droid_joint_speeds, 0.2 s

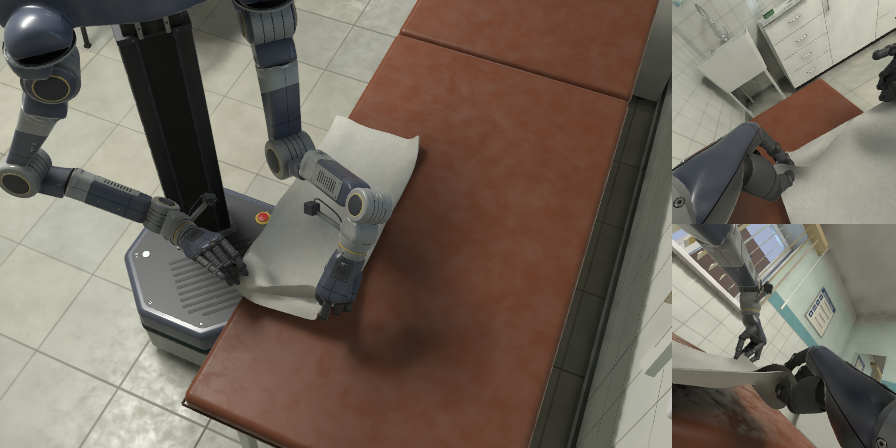R joints -82 -24 22 90 59 45 -46, 410 13 770, 80 37 -47, 43 20 88, 0, tips 18 49 121, 21 74 125, 2 51 128, -12 59 121, -28 103 103. L joints -2 30 15 80 26 -92 -47, 538 159 777, -10 -10 -99, -73 68 0, 8, tips 14 -34 123, 20 -48 125, 4 -65 124, -13 -49 122, -27 -49 109. Torso joints 510. Camera 1214 -85 2073, -53 21 -82, 36 93 0

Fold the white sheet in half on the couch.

[0.05, 0.00, 0.01, 0.12, 0.04, -0.10, -0.08, 1.00, 0.000, 0.000, 0.000, 0.000, 0.000, 0.000, 0.000, 0.000, 0.000, 0.000, 0.000, 0.000, 0.000, 0.000, 0.000, 0.02, 0.08, -0.01, -0.02, -0.01, -0.06, 0.02, 1.00, 0.000, 0.000, 0.000, 0.000, 0.000, 0.000, 0.000, 0.000, 0.000, 0.000, 0.000, 0.000, 0.000, 0.000, 0.000, 0.000]
